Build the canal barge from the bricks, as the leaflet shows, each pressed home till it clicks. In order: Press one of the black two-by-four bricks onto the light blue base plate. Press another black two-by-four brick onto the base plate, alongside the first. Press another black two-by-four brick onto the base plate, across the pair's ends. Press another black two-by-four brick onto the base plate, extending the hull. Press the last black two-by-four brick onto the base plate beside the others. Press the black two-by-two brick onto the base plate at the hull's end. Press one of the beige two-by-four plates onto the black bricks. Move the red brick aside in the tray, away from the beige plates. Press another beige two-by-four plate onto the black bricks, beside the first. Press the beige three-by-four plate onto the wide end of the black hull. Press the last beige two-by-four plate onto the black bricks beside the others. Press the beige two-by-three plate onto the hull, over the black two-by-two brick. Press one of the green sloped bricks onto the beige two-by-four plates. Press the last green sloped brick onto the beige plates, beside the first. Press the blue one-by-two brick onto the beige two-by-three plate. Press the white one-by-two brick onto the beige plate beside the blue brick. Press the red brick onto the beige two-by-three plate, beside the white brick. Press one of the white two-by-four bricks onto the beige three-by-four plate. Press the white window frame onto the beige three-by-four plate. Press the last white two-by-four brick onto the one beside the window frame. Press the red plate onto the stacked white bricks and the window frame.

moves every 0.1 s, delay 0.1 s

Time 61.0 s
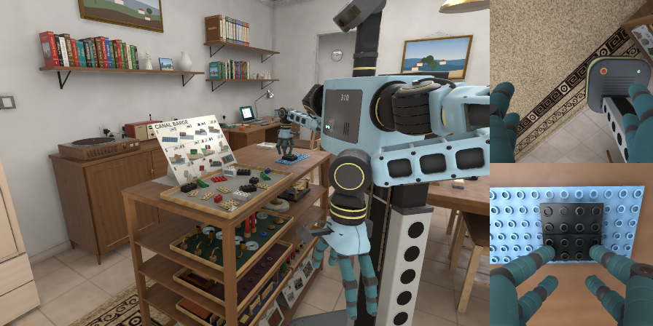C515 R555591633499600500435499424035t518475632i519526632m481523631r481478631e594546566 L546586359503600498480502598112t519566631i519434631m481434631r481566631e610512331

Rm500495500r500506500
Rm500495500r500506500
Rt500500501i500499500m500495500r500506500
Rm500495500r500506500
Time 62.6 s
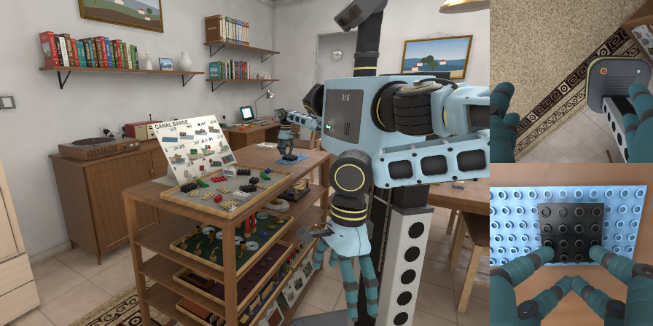C515 R555593633499600500435499424035t518475630i519526631m481505630r481496630e593546566 L546586359503600498480502598112t519566631i519434631m481434631r481566631e609512331

hold
R500513498
R500514498
hold
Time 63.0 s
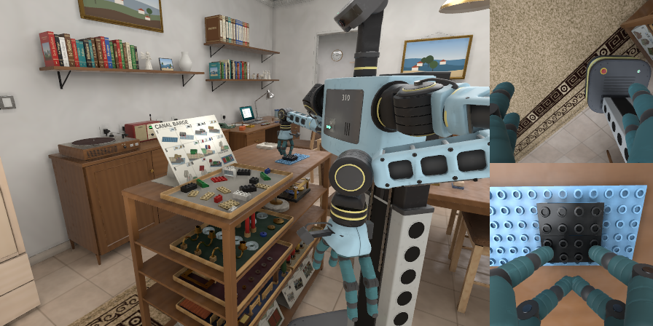C515 R555593633499600499435499424035t518474630i519525631m481506630r481496630e593546566 L546586359503600498480502598112t519566631i519434631m481434631r481566631e609512331

R500514498
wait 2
R500505499t500524492i500467486m500475483r500526482
R500507499t500513497i500482495m500493494r500507494
Rt500499500i500499500m500517500r500482500
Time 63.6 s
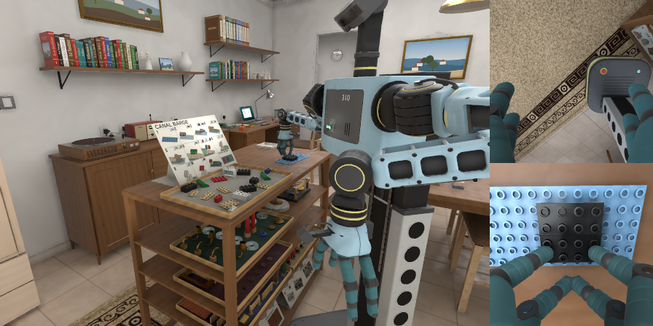C515 R555593633500600499435499424035t518474630i519525630m481506630r481496630e593546567 L546586359503600498480502598112t519566631i519434631m481434631r481566631e609512331

R500505498t500495501i500506501m500525501r500473501
R500504499t500494501i500507501
R500502499t500493501i500508501
Rt500493501i500508501
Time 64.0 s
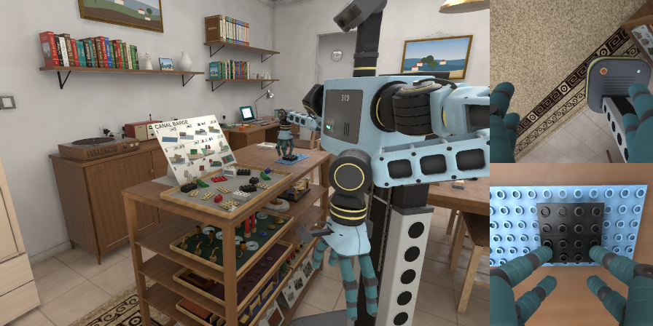C515 R555593633499600499435499424037t518473630i519526630m481527631r481473631e593546566 L546586359503600498480502598112t519566631i519434631m481434631r481566631e609512331

R499501498t500493501i500508501
Rt500498500i500508501
R498499497t500502500
R499497498i500505501
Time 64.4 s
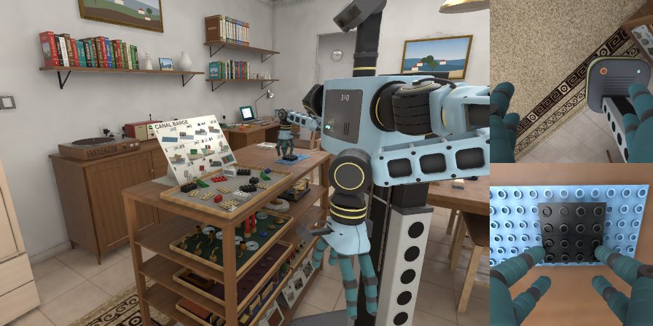C515 R555593633499600499435499424051t518466631i519533631m481531631r481469631e593546566 L546585359503600498480502598112t519566631i519434631m481434631r481566631e609512331

R499494498i500499500
R499491498i500496500
R499489498
R499486497500499500500
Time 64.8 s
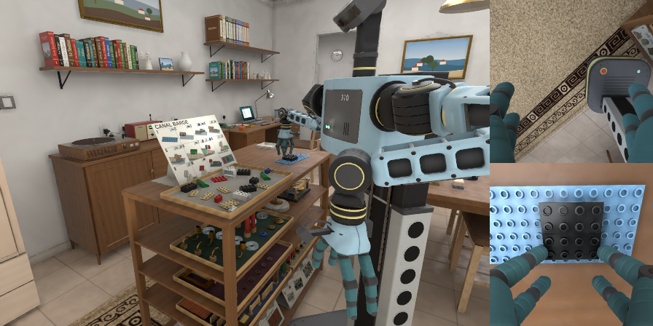C515 R555591633499600500435499424049t518469631i519533631m481531631r481469631e594545566 L546585359503600498480502598112t519566631i519434631m481434631r481566631e610512331

R498484497500497500500
R496482495500495500500
R495481492500493500500
R492481488500491500500
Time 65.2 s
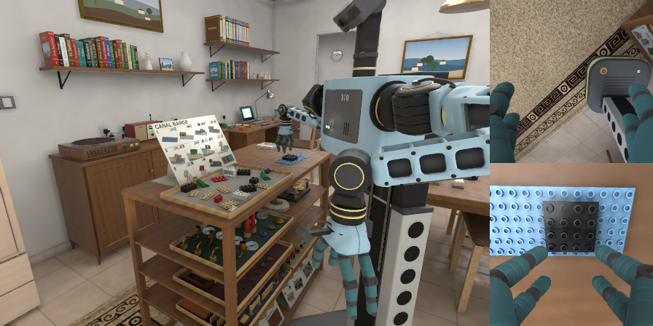C515 R554586633498600500437499422047t518469631i519532631m481531631r481469631e594544567 L546585359503600498480502598112t519566631i519434631m481434631r481566631e610512331

R489482483500489500500
R485485479500486500500
R482488476500484500500t500501500i500499500
R479491474500482500500
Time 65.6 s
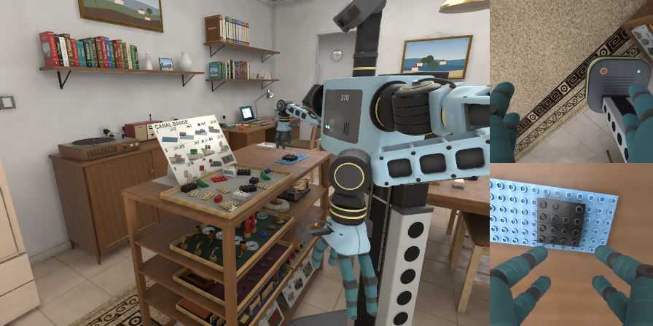C515 R551580628498600500448499415047t518469631i519532631m481531631r481469631e595543567 L546585359503600498480502598112t519566631i519434631m481434631r481566631e610512331

R477493472500480500500
R477495472500478500500
R478496471500477500500
R478497471499476500500
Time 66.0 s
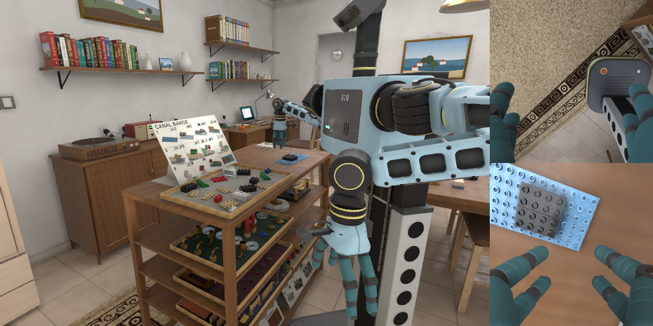C515 R544578620499600500467500406046t518469631i519531631m481531631r481469631e596543566 L546586359503600498480502598112t519566631i519434631m481434631r481566631e610512331

R477499470499476500500m500499500r500501500
R477499471499475500500
R477499472500475500500
R478500473500475500500
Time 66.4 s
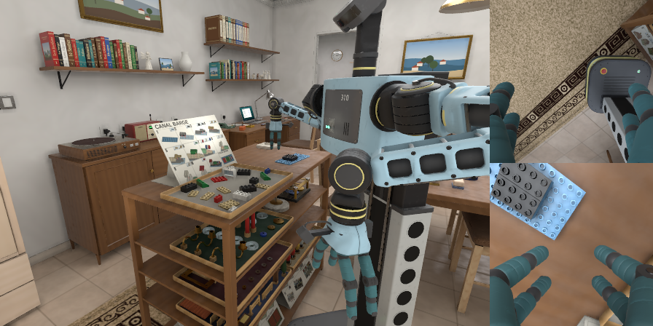C515 R538577612499600500493500400046t518469631i519531631m481530631r481470631e596543566 L546586359503600498480502598112t519566631i519434631m481434631r481566631e610512331

R478500473500475500500
R477501473500475500500
R477501473500476500500i500499500
R477502473500476500500
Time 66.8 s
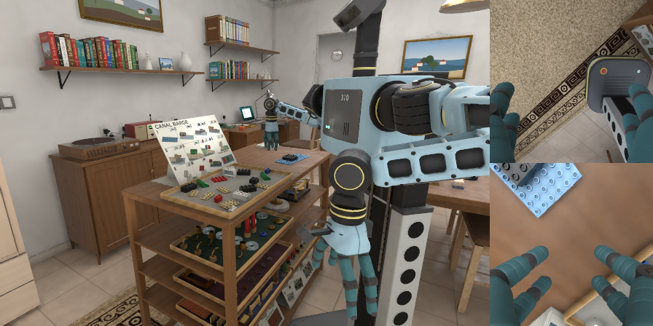C515 R531577604499600500520500402046t518469631i519531631m481530631r481470631e595542567 L546586359503600498480502598112t519566631i519434631m481434631r481566631e610512331

R477503472500476500500
R477503472500475500500
R477503471500475500500
R477502471500475500500
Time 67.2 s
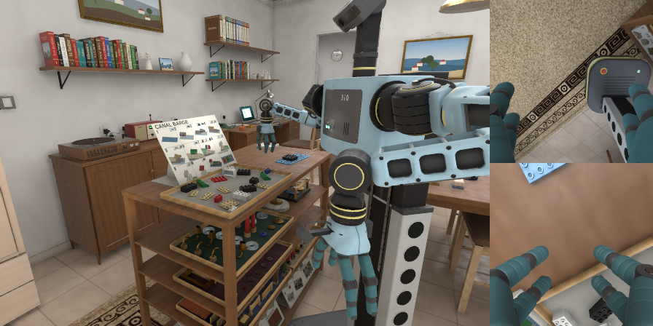C515 R524577595499600500545501411045t518469631i519530631m481530631r481470631e593542568 L546586359503600498480502598112t519566631i519434631m481434631r481566631e610512331

R477503471500475500500t500501500
R478503471500476500500
R478504472500476500500
R478504472500476500500
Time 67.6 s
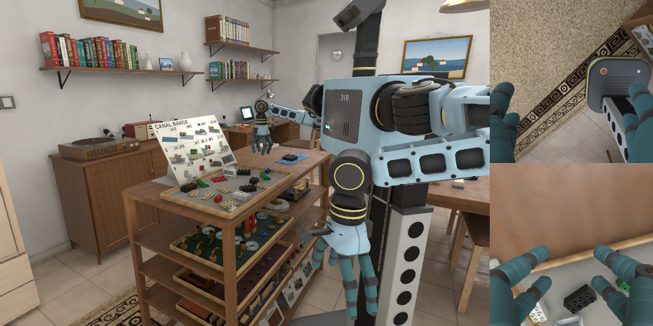C515 R517578587500600501567501426044t518470631i519530631m481530631r481470631e590540571 L546586359503600498480502598112t519566631i519434631m481434631r481566631e610512331

R478504473500475500500
R478504472500475500500
R477505473499475500500
R477506473499476500500
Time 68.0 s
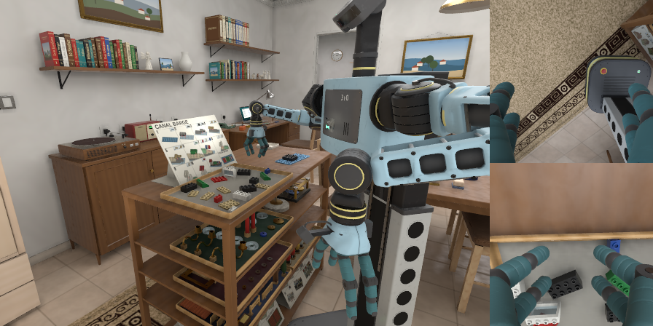C515 R510579578500600501585501447044t518470631i519530631m481530631r481470631e585538573 L546586359503600498480502598112t519566631i519434631m481434631r481566631e610512331

R477506474500477500500
R478507475500478500500
R479507476500480500500
R480507478500482500500
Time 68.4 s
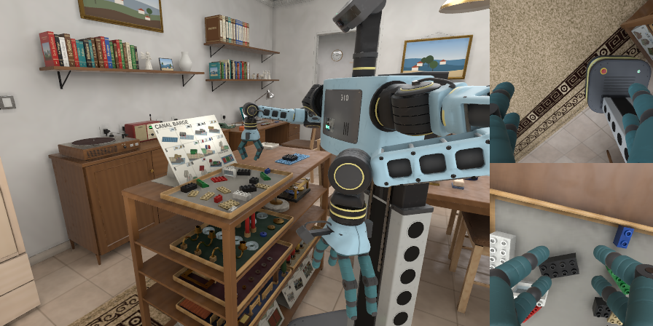C515 R503581571500600501595500469044t518470631i519530631m481530631r481470631e578536576 L546586359503600498480502598112t519566631i519434631m481434631r481566631e610512331

R482508479500484500500
R484508481500486501500
R487508483500488501500e495504499
R489509486499491501500
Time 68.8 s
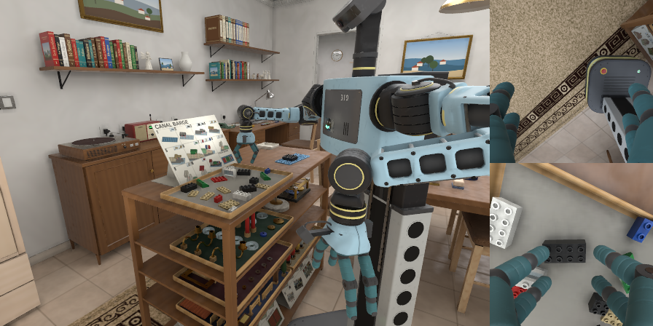C515 R498583564500600501599500486044t518470631i519530631m481530631r481470631e572533578 L546586359503600498480502598112t519566631i519434631m481434631r481566631e610512331

R491509488499493500500e499510497
R493509491500495500500
R494508493500497500500
R496506495
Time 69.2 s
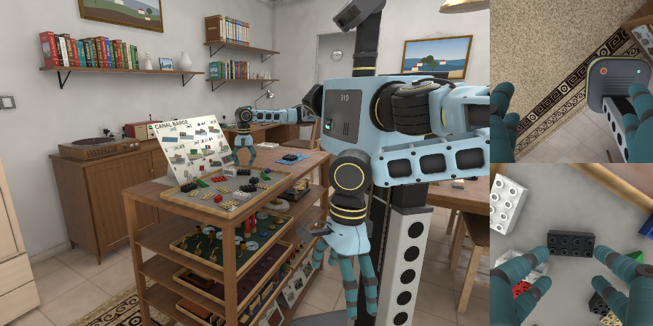C515 R496586561500600501600500494044t518470631i519530631m481530631r481470631e569534578 L546586359503600498480502598112t519566631i519434631m481434631r481566631e610512331

R497505497
hold
hold
hold
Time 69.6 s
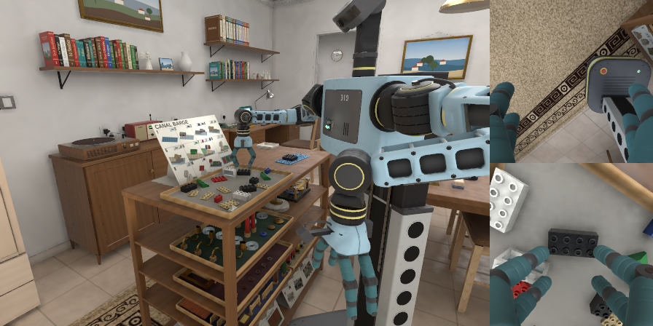C515 R495587561500600501600500495044t518470631i519530631m481530631r481470631e568534578 L546586359503600498480502598112t519566631i519434631m481434631r481566631e610512331

hold
hold
hold
R498502498
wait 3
R498497497
R499493494500499500500
R500490483500498500500
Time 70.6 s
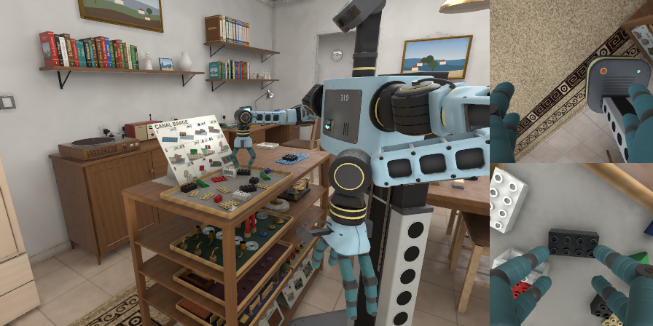C515 R495587561500600501600500495044t518470631i519530631m481530631r481470631e568534578 L546586359503600498480502598112t519566631i519434631m481434631r481566631e610512331

R502490470500496500500
R504493456500492500500
R505497446500489499500
R505500440500487499500
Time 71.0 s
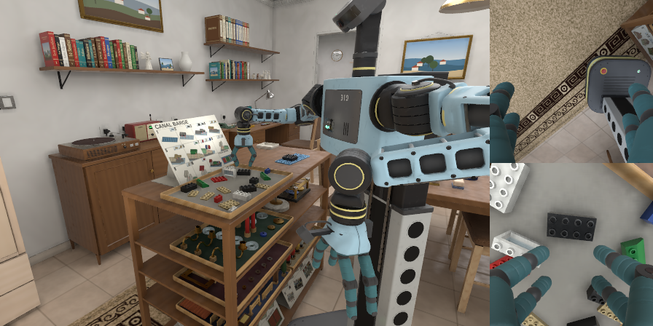C515 R496584554499600501600501498044t518470631i519530631m481530631r481470631e567533578 L546586359503600498480502598112t519566631i519434631m481434631r481566631e610512331

R504501437499485499500
R503502435499485499500
R504503434499484499500
R504504434499484500500
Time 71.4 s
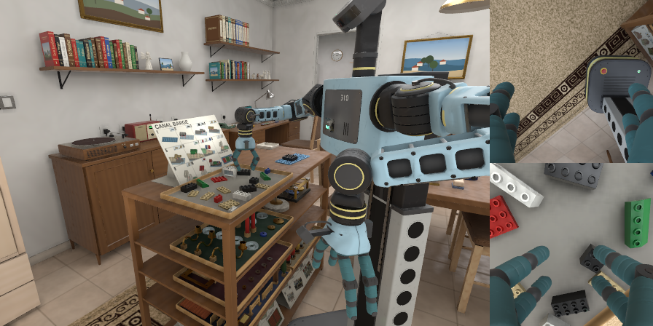C515 R498584533500600502599500515044t518470631i519530631m481530631r481470631e553523579 L546586359503600498480502598112t519566631i519434631m481434631r481566631e610512331

R505506436498485500500
R505509441498487499500e452450482
R505511448498489499500
R504512460499492499500
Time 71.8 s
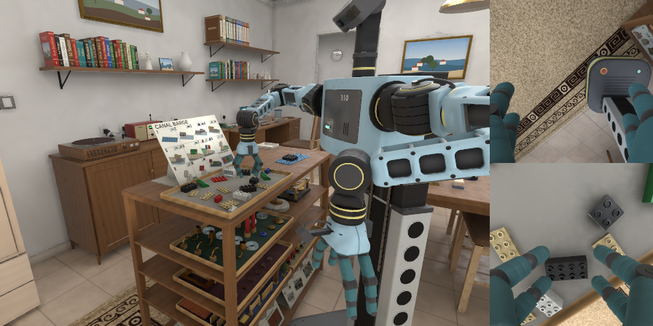C515 R500585516500600502596500529044t518470631i519530631m481530631r481470631e538506575 L546586359503600498480502598112t519566631i519434631m481434631r481566631e610512331

R503512473498495499500
R501509484
hold
hold
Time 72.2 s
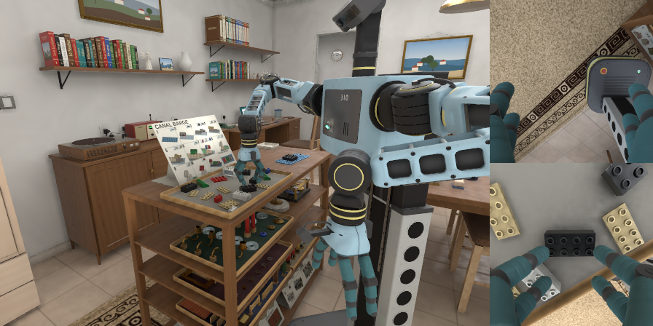C515 R502588507501600501593499536044t518470631i519530631m481530631r481470631e526499567 L546586359503600498480502598112t519566631i519434631m481434631r481566631e610512331

R498502498500500500500
R498502498
hold
Rt500501500i500498500m500499500r500501500
R498503499t500505499i500493499m500494499r500507499
R497504499t500501500i500499500m500499500r500501500e511503508
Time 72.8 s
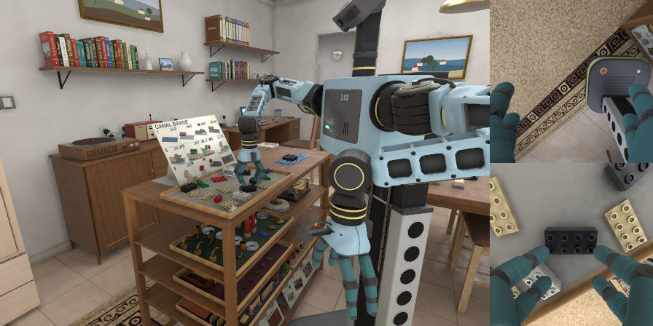C515 R502588506501600500593499536044t518470631i519530632m481530631r481470631e526499566 L546586359503600498480502598112t519566631i519434631m481434631r481566631e610512331

R497507499t500504499i500494499m500494499r500506499
R497509498t500499500i500501500m500501500r500499500e506499504
R498511498
R498511499
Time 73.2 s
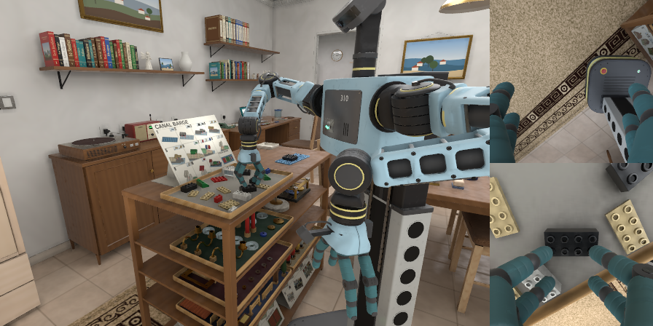C515 R502590506501600500593499536036t518474631i519526631m481526631r481474631e525498565 L546586359503600498480502598112t519566631i519434631m481434631r481566631e610512331

R498511499
R498509499
R498506499
hold
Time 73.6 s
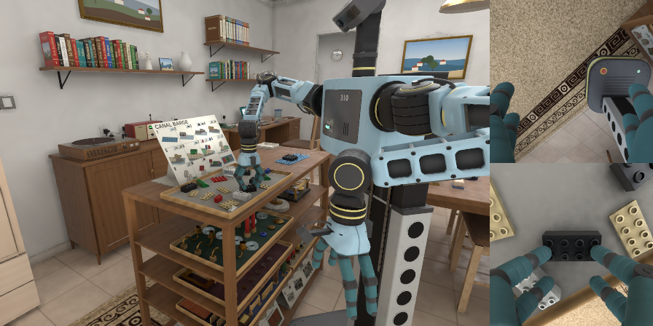C515 R502593506501600500593499536039t518472631i519527631m481528631r481473631e523498564 L546586359503600498480502598112t519566631i519434631m481434631r481566631e610512331

hold
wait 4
Rt500505500i500495500m500496500r500504500
hold
Rm500496500r500504500
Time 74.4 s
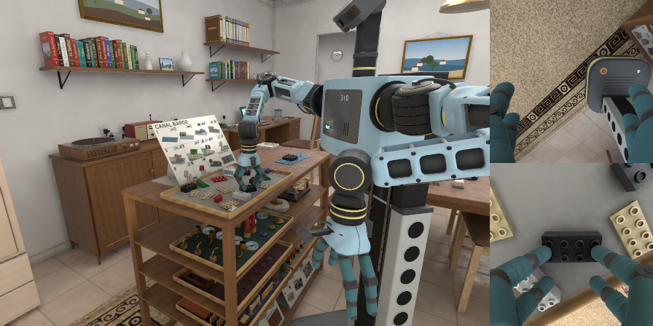C515 R502593506501600500593499536038t518473631i519527631m481527631r481473631e523498564 L546586359503600498480502598112t519566631i519434631m481434631r481566631e610512331

Rt500499500i500501500m500496500r500504500
Ri500501500m500496500r500504500
Rt500502500i500497500m500498500r500502500
Rt500507499i500490498m500493498r500507498
Rt500502500i500498500m500499500r500501500
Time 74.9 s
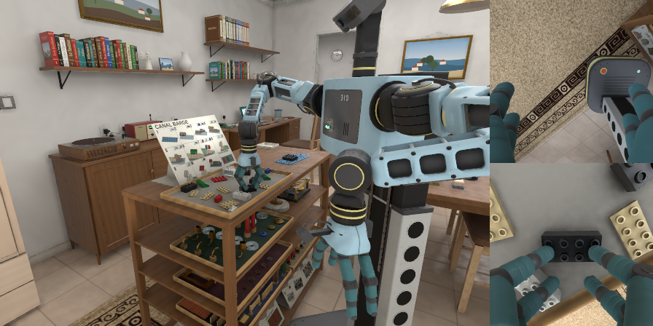C515 R502593506501600500593499536033t518476631i519525631m481521631r481479631e523498564 L546586359503600498480502598112t519566631i519434631m481434631r481566631e610512331

Rt500503499i500494499m500494499r500506499
R499501498t500501501i500500501m500501501r500498501
R498499498t500503499i500495499m500497499r500503499
R498497498t500507498i500490497m500491497r500509497
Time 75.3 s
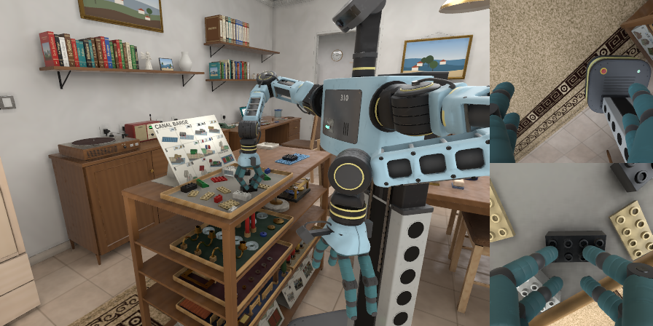C515 R502593506501600500593499536024t518479631i519519631m481518630r481482630e523498564 L546586359503600498480502598112t519566631i519434631m481434631r481566631e610512331

R499502497t500500501i500501500m500502501r500498501
Rt500499501i500503501
hold
hold
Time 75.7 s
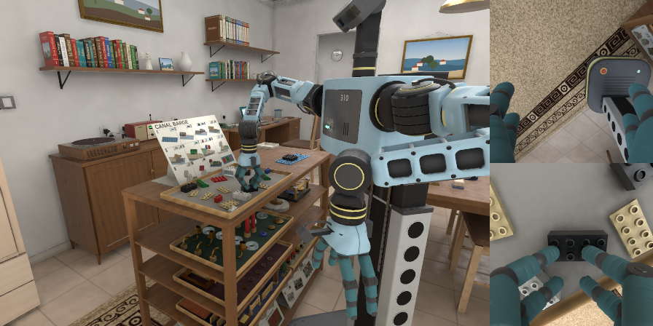C515 R502593506501600500593499536022t518480631i519519631m481518630r481482630e523497564 L546586359503600498480502598112t519566631i519434631m481434631r481566631e610512331

hold
R498499499
R499497499t500494500i500506500m500507500r500493500
R501497500t500482500i500518500m500519500r500482500
R503498501500499500500t500479500i500521500m500522500r500478500
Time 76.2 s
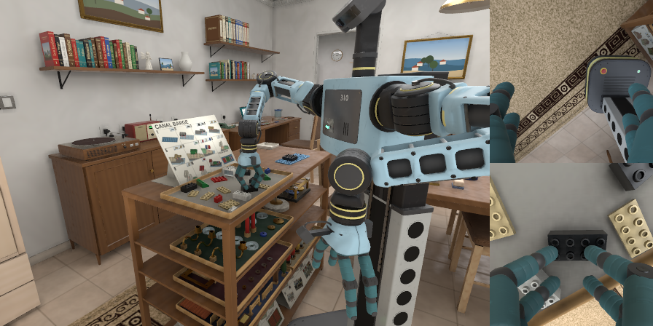C515 R502592506501600500593499536029t518477631i519522631m481522631r481478631e523497564 L546586359503600498480502598112t519566631i519434631m481434631r481566631e610512331

R504500501m500517500r500483500
R504501502
R503502501
hold
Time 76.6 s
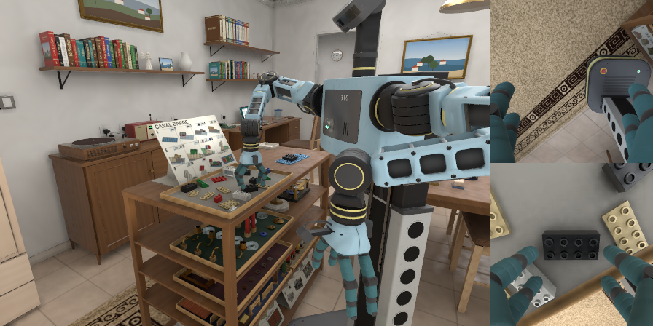C515 R504592507501600500593499537066t518458631i519541631m481541631r481459631e525498566 L546586359503600498480502598112t519566631i519434631m481434631r481566631e610512331

hold
hold
R498503498
R498505498
R498508499
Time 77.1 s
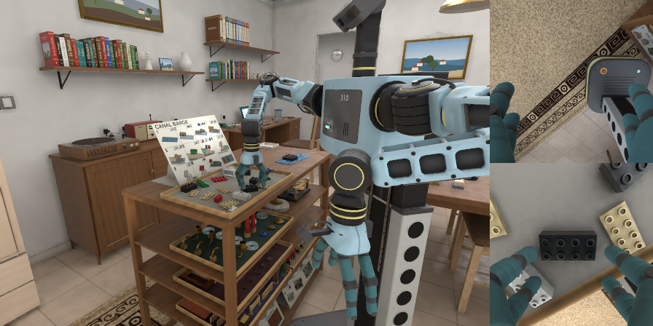C515 R504592507501600500593499537067t518458631i519541631m481542631r481458631e526498566 L546586359503600498480502598112t519566631i519434631m481434631r481566631e610512331

R498511499
R498514498
R498515498
R498513498
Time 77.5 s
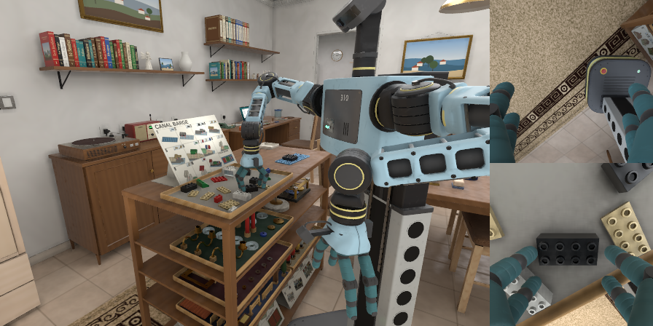C515 R504595507501600500593499537067t518458631i519541631m481542631r481458631e525499565 L546586359503600498480502598112t519566631i519434631m481434631r481566631e610512331

R498511498e505502504
hold
hold
hold
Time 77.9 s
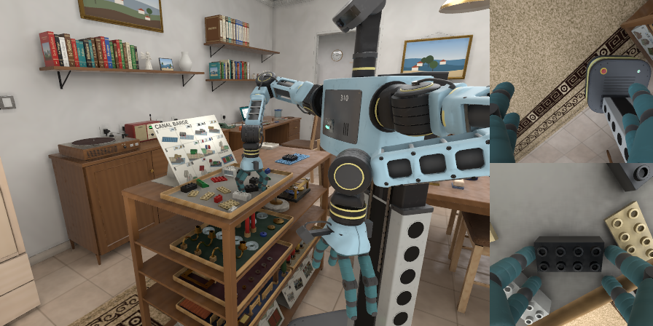C515 R504598507501600500593499537067t518458631i519541631m481542631r481458631e522499564 L546586359503600498480502598112t519566631i519434631m481434631r481566631e610512331

R498502499
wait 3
Rt500505500i500495500m500495500r500505500
hold
Rt500505500i500495500
Rt500504500i500496500m500495500r500505500
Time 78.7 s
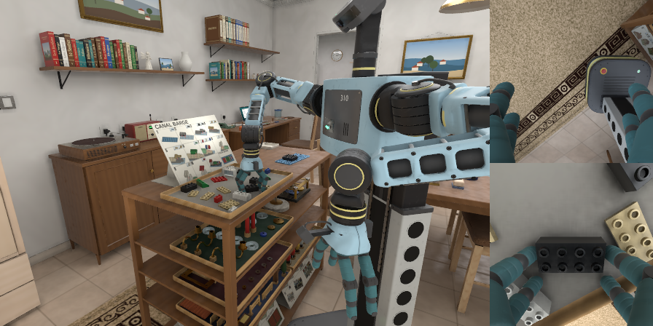C515 R504598507501600500593499537062t518461631i519539631m481539631r481461631e522498563 L546586359503600498480502598112t519566631i519434631m481434631r481566631e610512331

Rt500509499i500486498m500487498r500513498
Rt500503500i500497500m500497500r500502500
Rt500509499i500487498m500489498r500511498
Rt500516498i500477496m500482496r500519496
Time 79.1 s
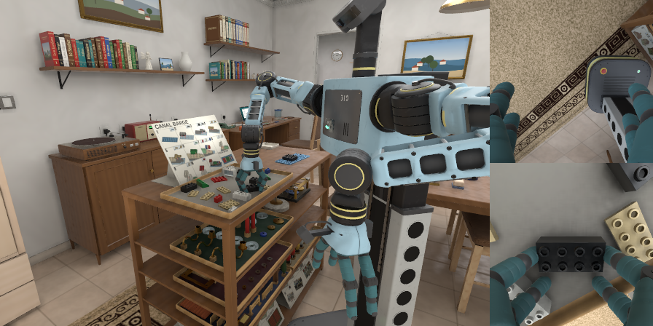C515 R504597507501600500593499537056t518464631i519536631m481531631r481469631e522498564 L546586359503600498480502598112t519566631i519434631m481434631r481566631e610512331

Rt500513498i500481497m500485497r500515497
Rt500511499i500485498m500494499r500506499
Rt500510499i500487499m500503501r500497501
Rt500508500i500489499m500506502r500494502
